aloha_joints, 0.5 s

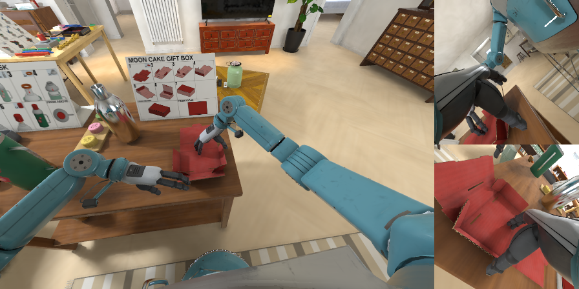R joints 60 10 -41 70 60 -85 -52, 554 -58 785, 0 -14 -99, 4 99 -14, 96, tips 15 -12 123, 21 106 124, 4 106 125. L joints 35 46 -37 112 108 -67 -66, 372 97 850, -8 -47 -88, 16 87 -47, 96, tips 15 11 123, 21 -103 125, 4 -105 125. Torso joints 235. Base. Camera 173 -13 1284, 63 -11 -77, -17 -99 0
[0.608, 0.799, -0.639, 1.962, 1.893, -1.165, -1.146, 1.00, 0.015, 0.011, 0.123, 0.021, -0.103, 0.125, 0.004, -0.105, 0.125, 1.038, 0.180, -0.723, 1.220, 1.039, -1.488, -0.899, 1.00, 0.015, -0.012, 0.123, 0.021, 0.106, 0.124, 0.004, 0.106, 0.125, 0.235, 0.000, 0.000, 0.000]

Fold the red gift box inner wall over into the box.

[0.675, 0.665, -0.701, 1.668, 1.947, -1.371, -1.409, 0.58, 0.015, -0.011, 0.124, 0.021, -0.083, 0.125, 0.004, -0.082, 0.125, 1.042, 0.175, -0.737, 1.201, 1.028, -1.497, -0.900, 1.00, 0.015, -0.012, 0.123, 0.021, 0.106, 0.125, 0.005, 0.103, 0.126, 0.235, 0.000, 0.000, 0.000]
